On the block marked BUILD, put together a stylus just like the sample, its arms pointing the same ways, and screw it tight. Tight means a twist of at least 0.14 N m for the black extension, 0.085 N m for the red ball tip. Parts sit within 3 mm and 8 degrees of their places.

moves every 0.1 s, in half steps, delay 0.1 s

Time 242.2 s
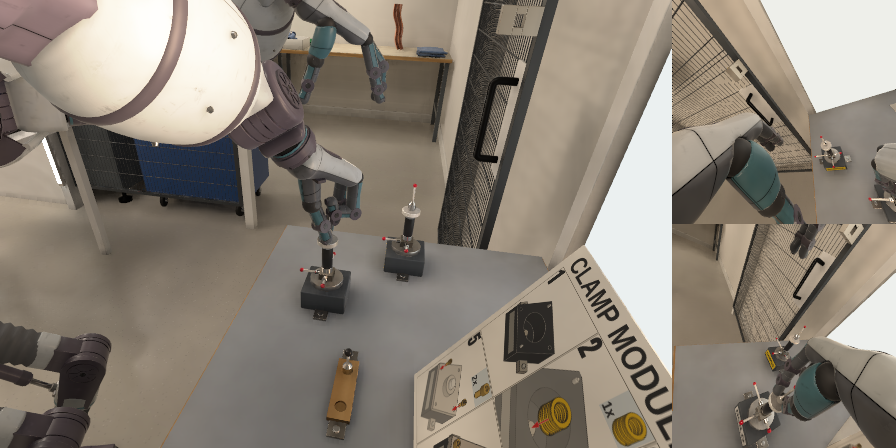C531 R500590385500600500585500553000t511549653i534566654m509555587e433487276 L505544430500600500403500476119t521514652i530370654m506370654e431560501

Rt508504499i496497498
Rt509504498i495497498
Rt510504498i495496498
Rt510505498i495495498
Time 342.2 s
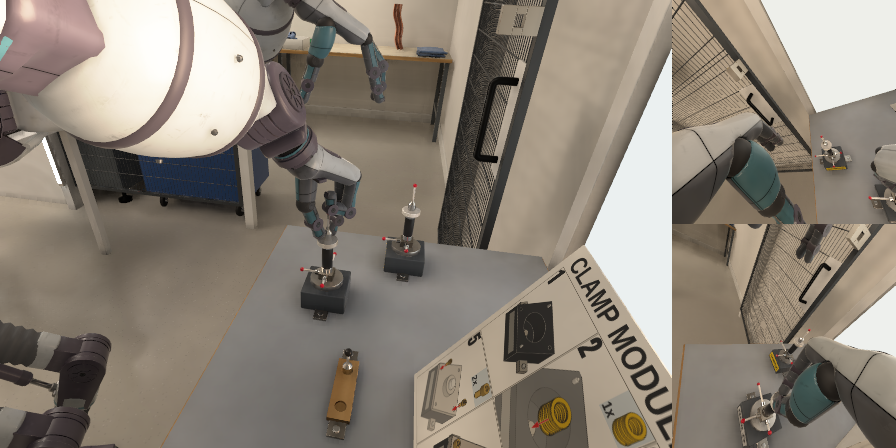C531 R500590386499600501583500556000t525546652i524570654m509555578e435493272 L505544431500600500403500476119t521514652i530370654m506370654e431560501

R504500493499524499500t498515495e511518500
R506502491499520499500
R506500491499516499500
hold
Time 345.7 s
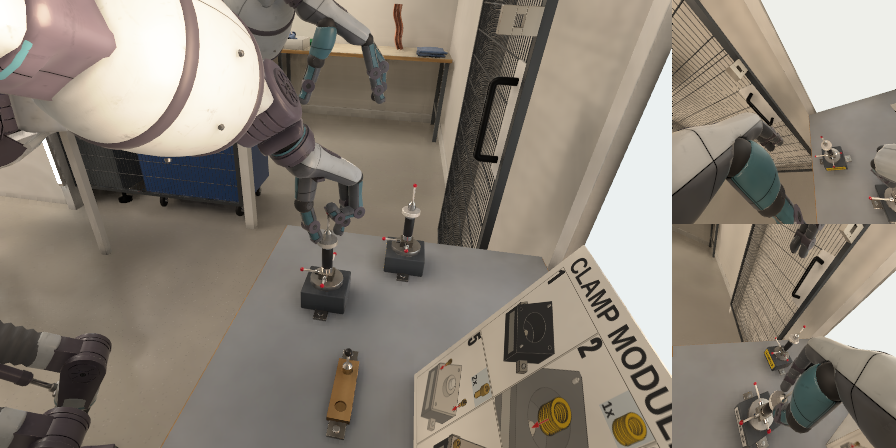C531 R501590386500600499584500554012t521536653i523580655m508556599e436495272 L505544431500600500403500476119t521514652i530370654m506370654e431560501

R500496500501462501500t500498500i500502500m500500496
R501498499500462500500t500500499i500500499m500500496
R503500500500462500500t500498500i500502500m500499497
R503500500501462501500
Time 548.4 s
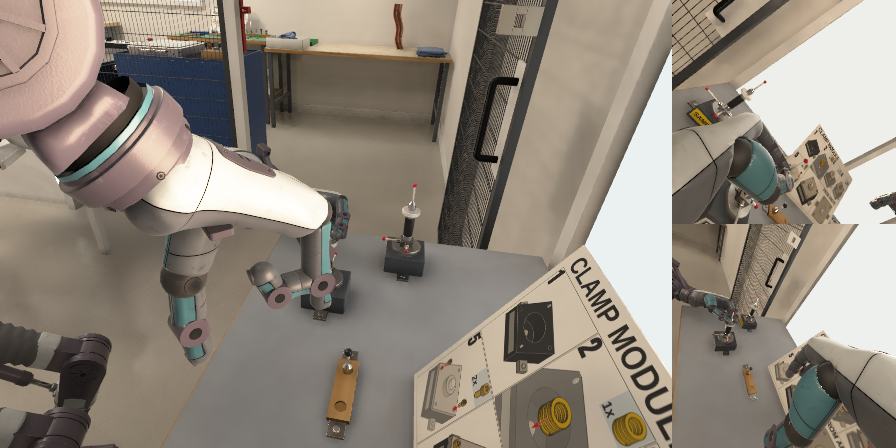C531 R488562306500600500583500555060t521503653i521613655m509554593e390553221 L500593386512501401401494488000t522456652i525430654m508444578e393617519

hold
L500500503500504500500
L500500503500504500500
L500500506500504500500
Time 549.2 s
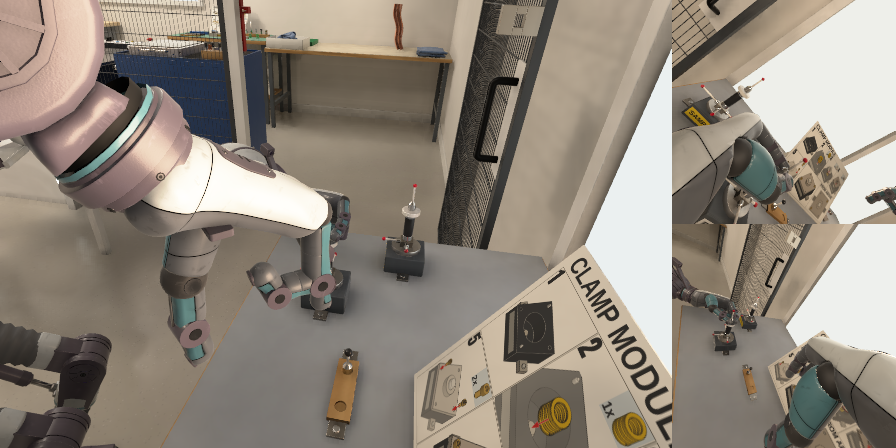C531 R488562306500600500583500555060t521503653i521613655m509554593e390553220 L500593386508500400400494492000t522455652i524431655m508444578e395611521

L502500507500504500500
hold
hold
hold
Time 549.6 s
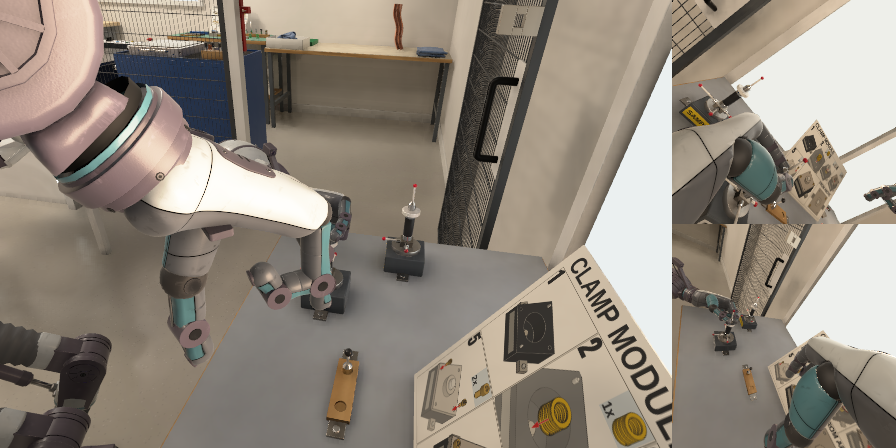C531 R488562306500600500583500555060t521503653i521613655m509554593e390553220 L500593386506500400400494494000t522454652i524431654m508444578e396608523

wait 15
L500500508
hold
L499500510500502500500
L500500511
hold
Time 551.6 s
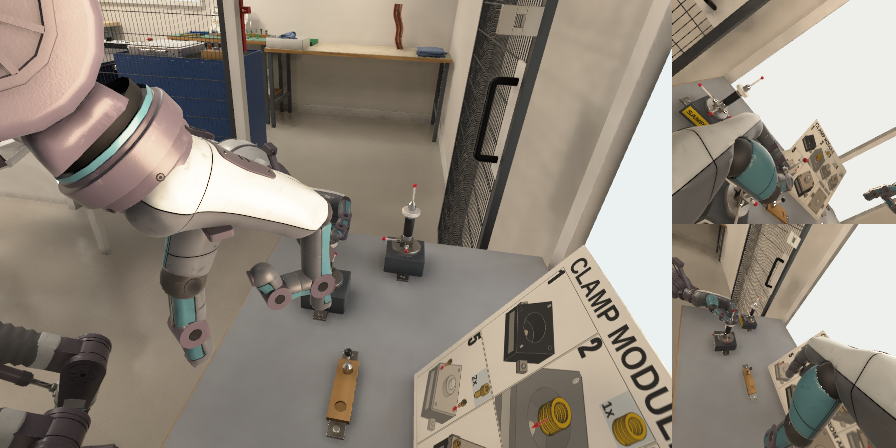C531 R488562306500600500583500555060t521503653i521613655m509554593e390553220 L500593386505500400400494495000t522454652i524430655m508444578e396607523

L499500513500502500500
hold
L502500513501504499500t502478492i505526488
L500500511501506499500
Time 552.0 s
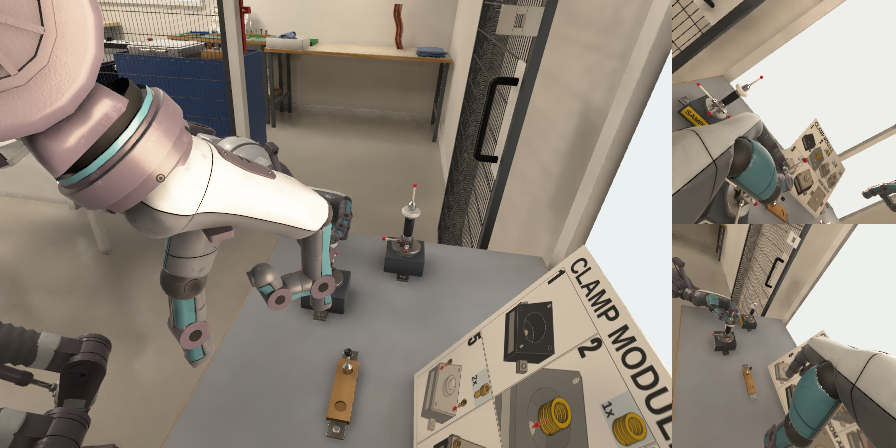C531 R488562306500600500583500555060t521503653i521613655m509554593e390553220 L500593386504500400400494496000t522454652i524430655m508444578e397604524

L502500513500506500500
L500500511500504500500
L502500513500504500500
L502500513500506500500
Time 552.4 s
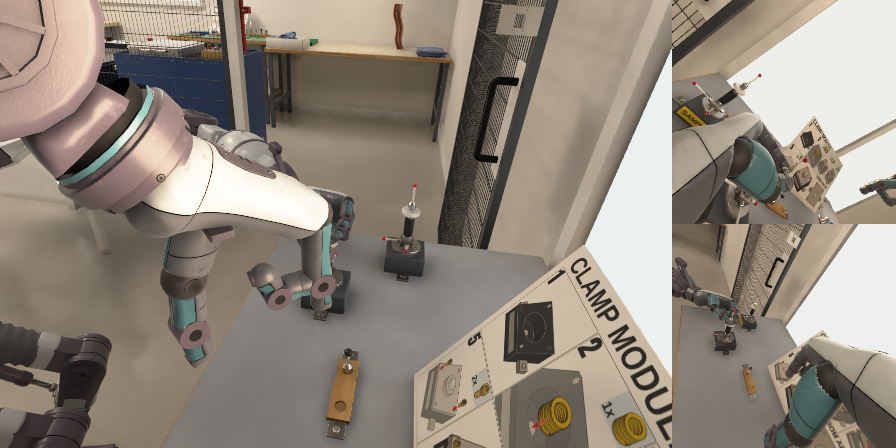C531 R488562306500600500583500555060t521503653i521613655m509554593e390553220 L500593386500500400400494500000t522454652i525431654m508444578e400596526

L502500513500506500500
L502500513500504500500
L502500513500504500500
L500498514501504499500
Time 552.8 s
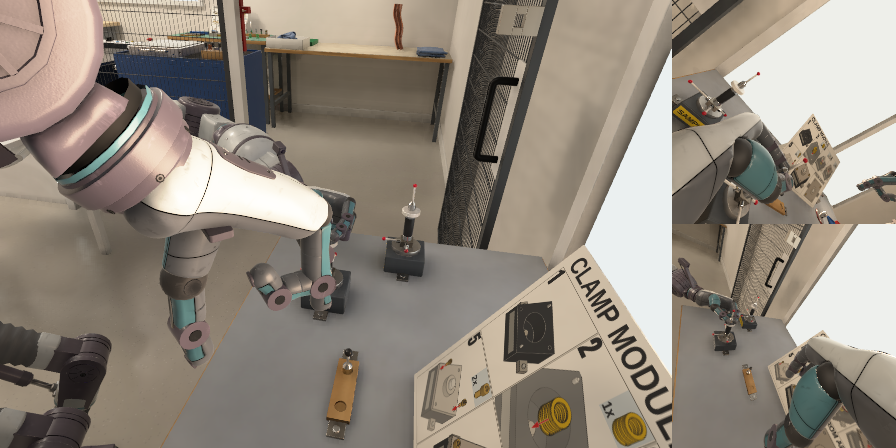C531 R488562306500600500583500555060t521503653i521613655m509554593e390553220 L500593386496500400400494504000t522455652i525431654m508444578e402588527

L500498514501504499500
hold
L500500514500502500500
hold
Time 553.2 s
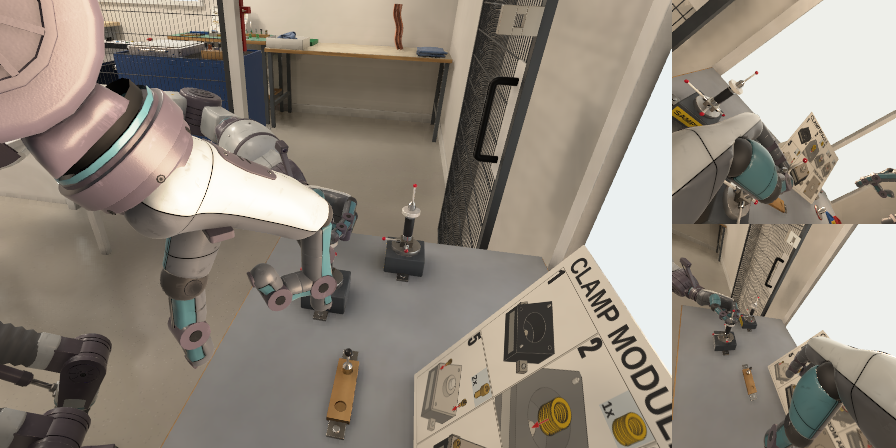C531 R488562306500600500583500555060t521503653i521613655m509554593e390553220 L500593386494501400400494506000t522454652i525431654m508444578e404582528

hold
hold
hold
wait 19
L500500503
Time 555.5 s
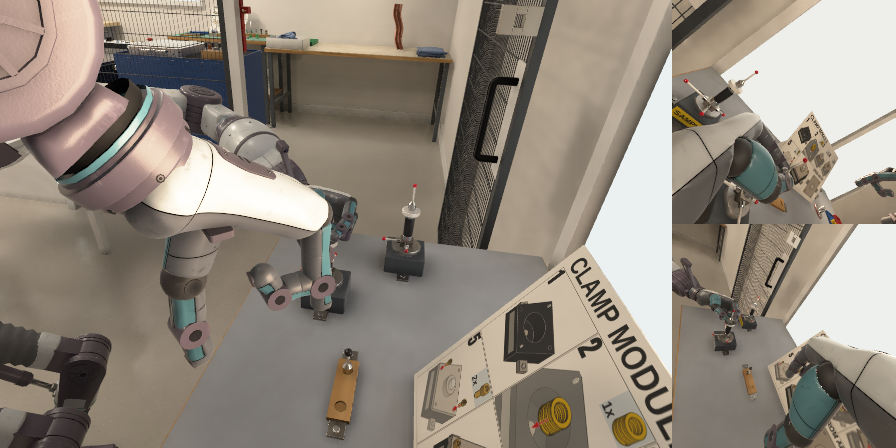C531 R488562306500600500583500555060t521503653i521613655m509554593e390553220 L500593386493501400400494507000t522454652i525431654m508444578e405580528

hold
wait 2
Lt502483494i503520492
L500500514t501493498i501508498
L502500518t500501500i501500500
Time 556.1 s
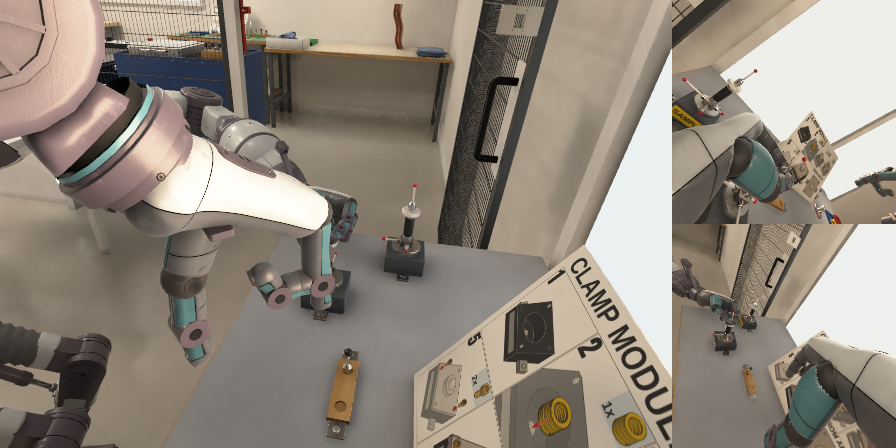C531 R488562306500600500583500555060t521503653i521613655m509554593e390553221 L500593385493501400400494507000t522453652i525432654m508444578e405581527

Li500500499
hold
Lt500499499i500502499
Lt500500499i500501499
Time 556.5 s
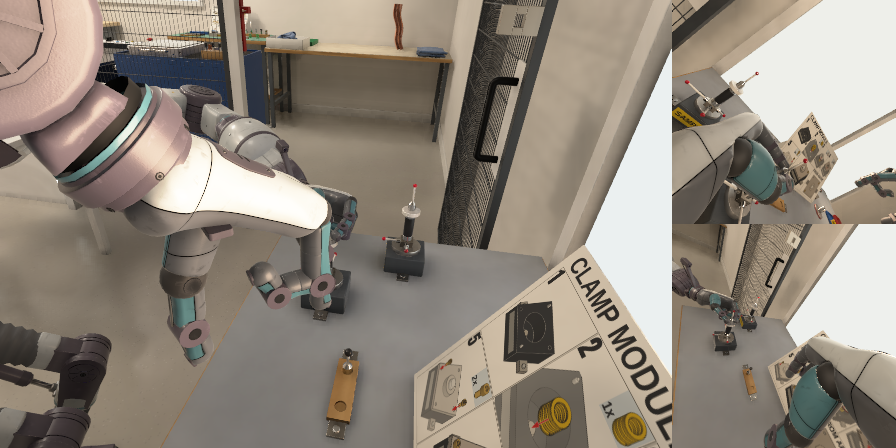C531 R488562306500600500583500555060t521503653i521613655m509554593e390553221 L500593387493501400400494507001t522457653i524427655m508444578e405580528

Lt500505499i500496499m500500502
Lt500507500i499493499m500504505
Lt500508501i499492500m500500507
Lt500504501i499496501m500502507
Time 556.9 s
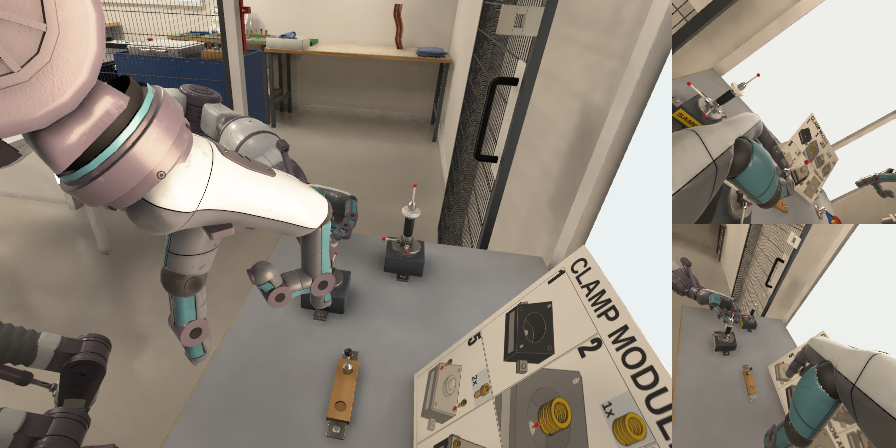C531 R488562306500600500583500555060t521503653i521613655m509554593e390553221 L501593387494501400400494506006t522461652i524424654m508445581e404580528

Lt500501501m500499509
Lt500499500
hold
Lm500499502
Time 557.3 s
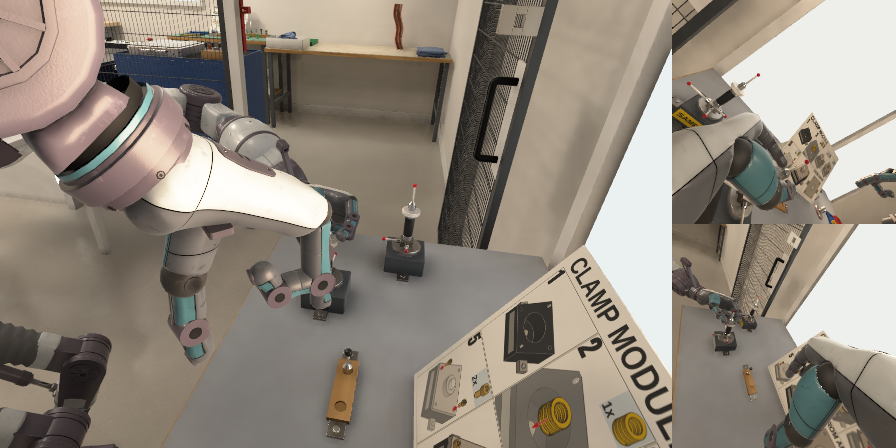C531 R488562306500600500583500555060t521503653i521613655m509554593e390553221 L501593387494501400400494506012t522465653i523419655m509447590e404580528

hold
Lm500500501
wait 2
L500500500499500499500
L500498500499498496500
L500500500500496497500
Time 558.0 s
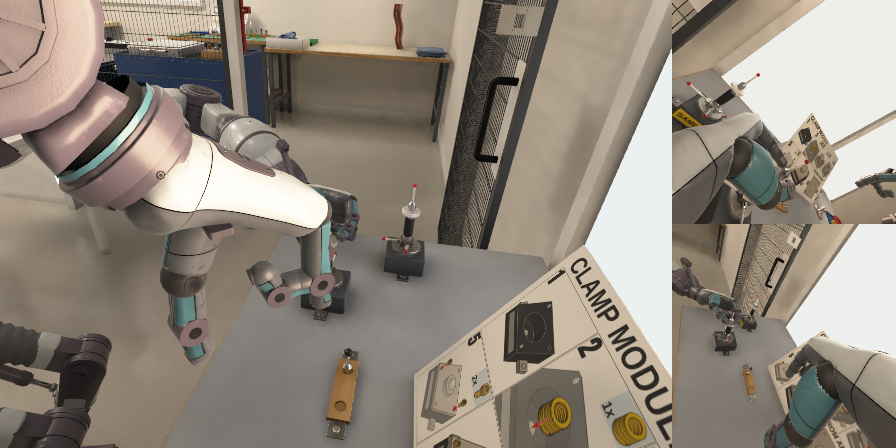C531 R488562306500600500583500555060t521503653i521613655m509554593e390553221 L500593387493501400400494506011t522464653i523419655m509446593e404580528

L499500499500494500500
L497500497500490500500
L496500499499486499500
L501500501500504500500
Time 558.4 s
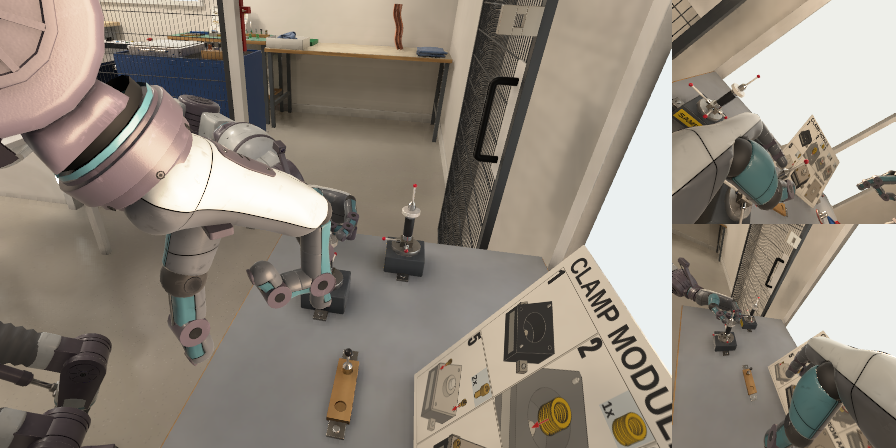C531 R488562306500600500583500555060t521503653i521613655m509554593e390553221 L500592387497500400400496502011t522464653i523419655m509446593e401589527

L503500503
hold
hold
hold
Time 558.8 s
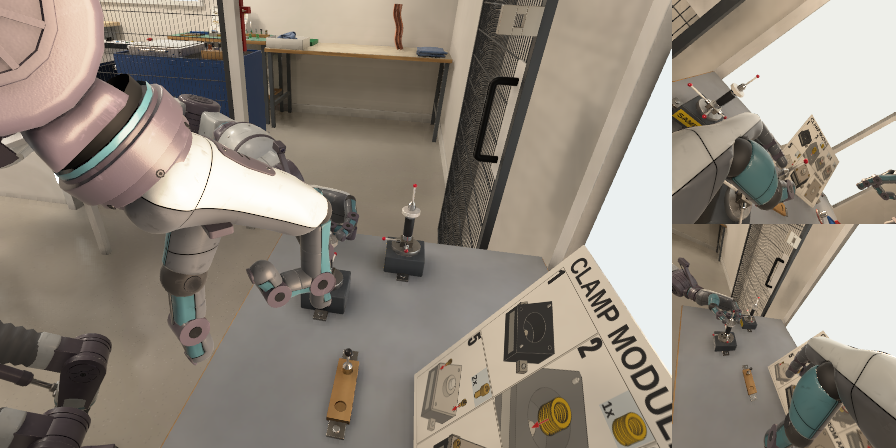C531 R488562306500600500583500555060t521503653i521613655m509554593e390553221 L500592387496500400400496504011t522464653i523419655m509446593e403585528

L500498500500496500500
L499500499499494501500
L494502494499490501500
L496498499500484500500e461618474
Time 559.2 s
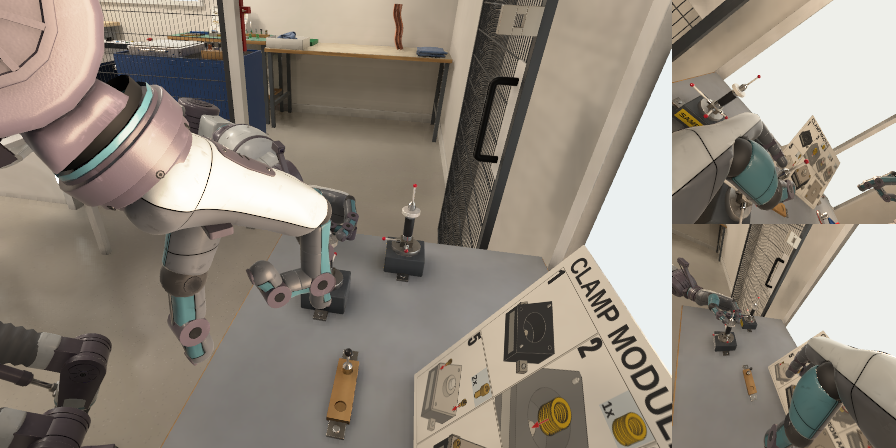C531 R488562306500600500583500555060t521503653i521613655m509554593e390553221 L500593387498500400400495502011t522464653i523419655m509446593e401590527

L494502500500478500500
L497498503499474499500
L494502500499472499500
L494502500499468499500
